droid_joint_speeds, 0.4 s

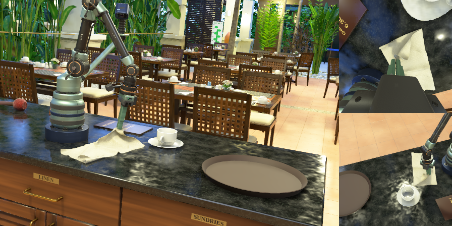R joints -13 5 144 41 -32, 217 50 74, -17 -4 -99, 70 -71 -9, 2. Camera 968 -1354 492, -35 91 -21, 92 37 8

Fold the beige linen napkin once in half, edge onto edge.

[-0.28, 0.24, 0.00, -0.11, -0.36, 0.93]
